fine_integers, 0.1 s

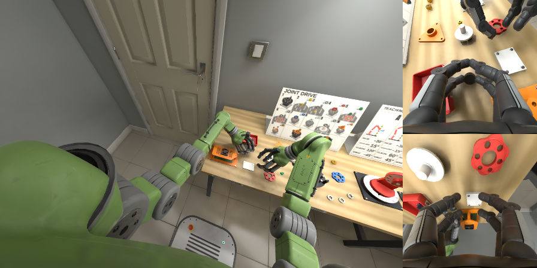R 517 -161 61, -1 46 -89, -100 -3 0, 31, tips 19 -24 147, 18 24 146, -18 23 146, -18 -23 147. L 594 -94 32, -8 -76 -65, -96 24 -16, 0, tips 18 4 145, 18 -5 145, -18 -17 145, -18 17 145. Base. Camera 105 26 710, 58 22 -79, 35 -94 0
51670,-16066,6126,-19850,19307,4756,3138,1863,-2366,14655,1842,2371,14646,-1842,2334,14624,-1842,-2338,14662,59387,-9367,3235,14253,-19703,8397,0,1843,386,14481,1842,-534,14504,-1842,-1651,14541,-1842,1729,14535,0,0,0

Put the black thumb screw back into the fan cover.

51657,-16064,6136,-19857,19313,4746,3129,1863,-2364,14659,1842,2363,14652,-1842,2303,14617,-1842,-2310,14618,59364,-9316,3389,14253,-19702,8396,38,1843,-2250,12686,1842,3268,11594,-1842,2425,11930,-1842,-2336,11934,25,-12,-3
